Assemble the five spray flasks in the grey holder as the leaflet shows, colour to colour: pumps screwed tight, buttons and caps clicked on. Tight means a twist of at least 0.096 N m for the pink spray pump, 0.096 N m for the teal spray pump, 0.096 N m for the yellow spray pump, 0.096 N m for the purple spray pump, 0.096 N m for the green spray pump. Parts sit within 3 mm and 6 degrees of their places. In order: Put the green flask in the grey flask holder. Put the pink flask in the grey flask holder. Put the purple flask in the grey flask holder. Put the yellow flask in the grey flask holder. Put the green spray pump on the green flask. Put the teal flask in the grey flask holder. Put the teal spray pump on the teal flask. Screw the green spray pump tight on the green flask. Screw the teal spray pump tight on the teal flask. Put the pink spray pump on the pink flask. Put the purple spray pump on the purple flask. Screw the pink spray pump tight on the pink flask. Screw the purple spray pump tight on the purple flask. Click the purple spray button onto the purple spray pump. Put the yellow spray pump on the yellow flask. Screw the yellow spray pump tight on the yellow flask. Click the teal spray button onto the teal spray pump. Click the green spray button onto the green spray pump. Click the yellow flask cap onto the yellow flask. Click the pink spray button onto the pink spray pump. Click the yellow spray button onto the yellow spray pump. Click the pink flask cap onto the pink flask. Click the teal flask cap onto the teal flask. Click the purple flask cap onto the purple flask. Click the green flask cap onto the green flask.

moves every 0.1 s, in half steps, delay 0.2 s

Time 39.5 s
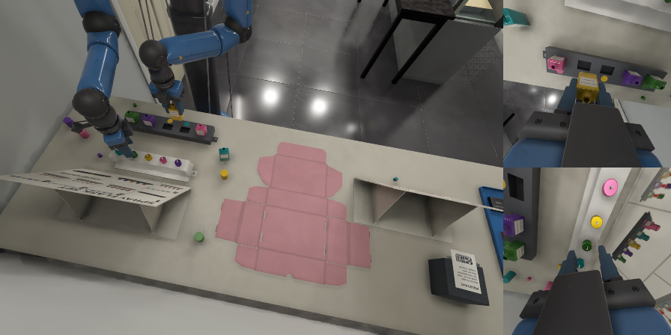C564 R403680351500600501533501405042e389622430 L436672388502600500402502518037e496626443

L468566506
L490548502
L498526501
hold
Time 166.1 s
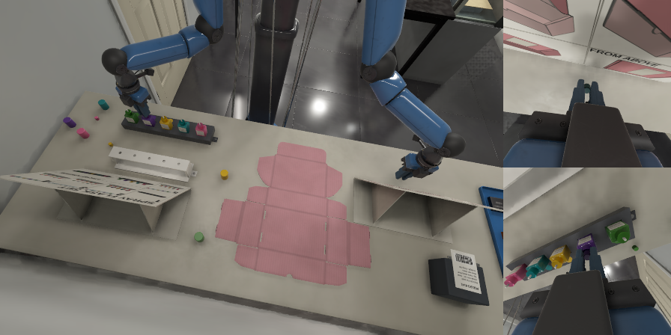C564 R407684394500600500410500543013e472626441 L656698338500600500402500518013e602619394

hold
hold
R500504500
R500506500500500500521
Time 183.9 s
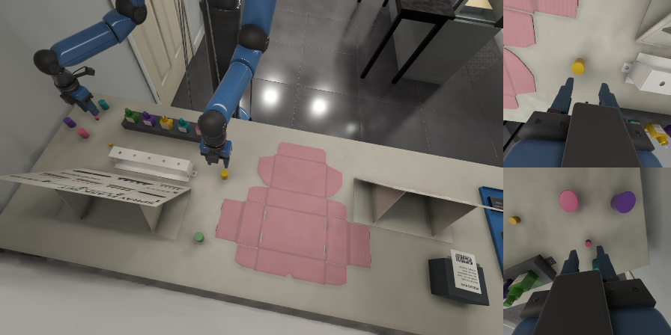C564 R348696404501600500410501543036e403625460 L483690341500600501402500519050e508618415

L503498497
hold
hold
hold
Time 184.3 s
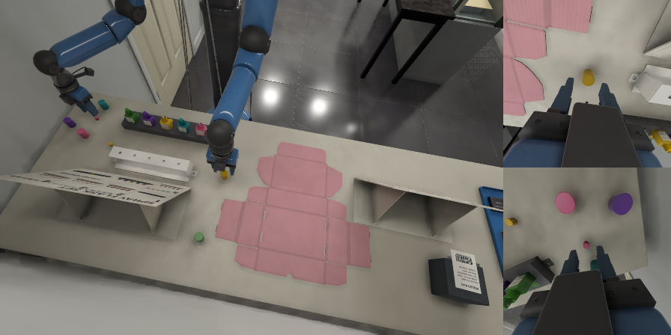C564 R347696404500600500410500543036e403625460 L485691338500600500402500519050e509617413

hold
hold
R502514499 L497518503
R503530497 L494536507
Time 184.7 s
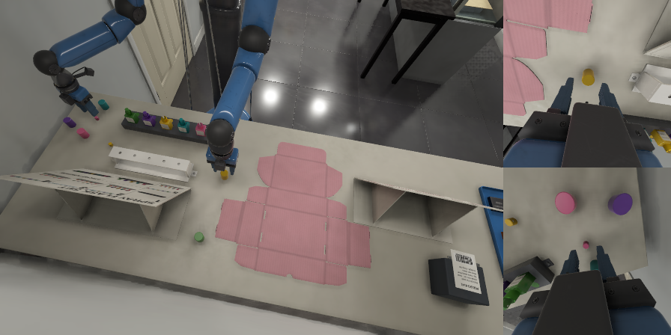C564 R347696404500600500410500543036e403625460 L485691338501600500402501519050e509617413

R503538497 L495546504
R502540499 L498550501
R500534500 L500542500
R500522500 L500526500
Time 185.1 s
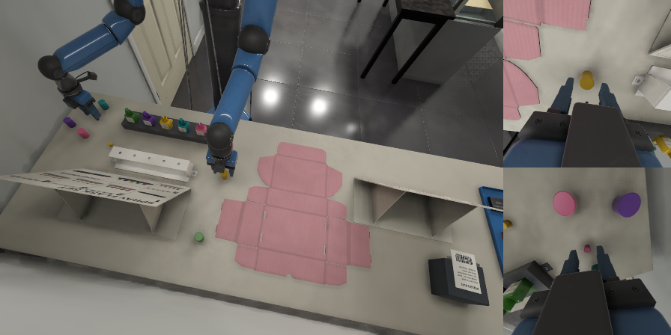C564 R348703403500600500410500543036e402625459 L485699339501600500402501519050e507616411

R501510502 L500512500
hold
hold
R500498500500500500471 L500498500500500500469
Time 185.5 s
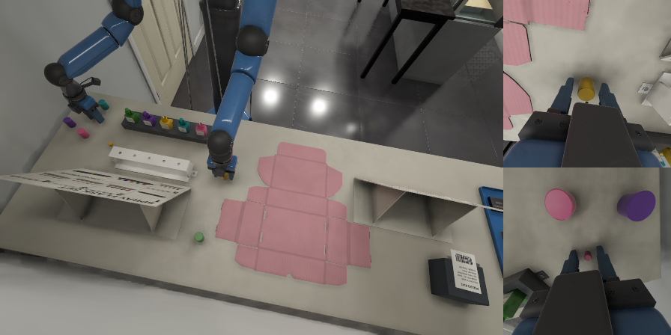C564 R348707403500600500410500543036e401624458 L485705339501600500402501519050e507615409

hold
hold
R500500500
hold
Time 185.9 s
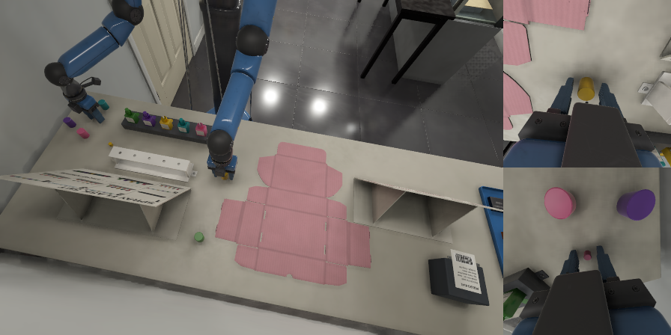C564 R348707403500600500410500543031e401624458 L485705339501600500402501519049e507615409

hold
R500496500 L501496502
R500480500 L500480500
R500464500 L500464500
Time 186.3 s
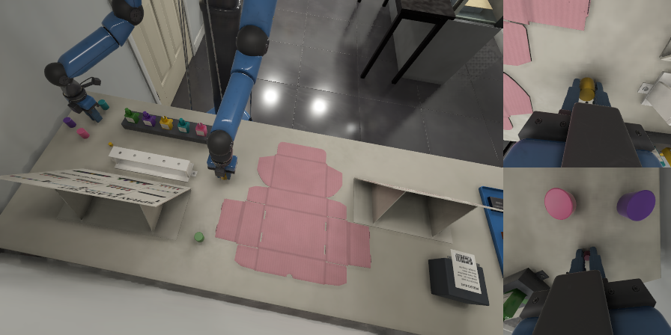C564 R348707403500600500410500543013e401624458 L485704339501600500402501519028e507615410

R501456502 L500456500
R501458502 L501458502
R501474502 L501474502
R500490500 L501492502
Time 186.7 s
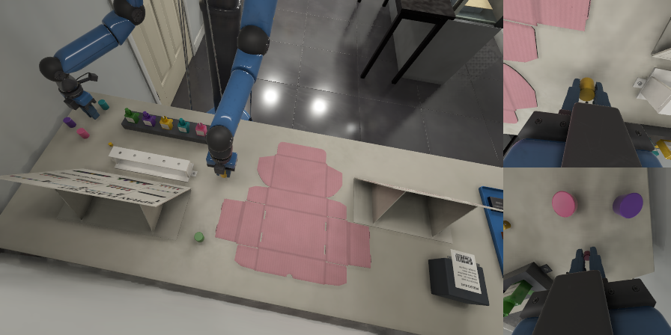C564 R348699403500600500410500543013e403625460 L484697339501600500402501519028e508617413

hold
hold
hold
hold
